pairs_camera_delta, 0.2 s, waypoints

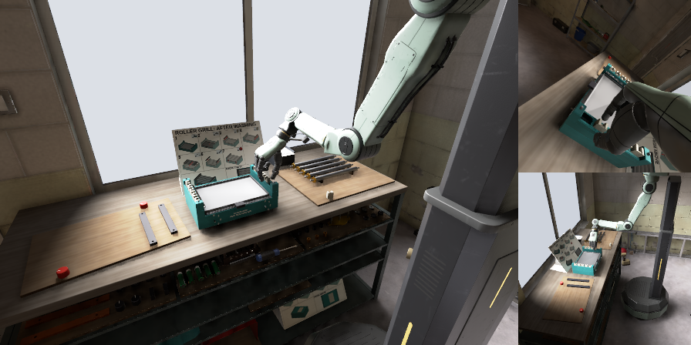R 34 17 1122, -5 91 42, -90 14 -42, 16, tips 20 31 148, 20 81 150, 8 52 90, -13 49 80. Base. Camera 633, -1 -90 -44

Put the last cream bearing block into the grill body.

position x=+1 y=-9 z=-4 rotation rx=+0.0 ry=+0.3 rz=-0.6 grip=+1 thumb thumb_x=+0 thumb_y=+0 thumb_z=+0 index index_x=+1 index_y=+0 index_z=+0 middle middle_x=+0 middle_y=+0 middle_z=+0 ring ring_x=+0 ring_y=+0 ring_z=+0 | base forward=+0 left=+0 turn_left=+0.1
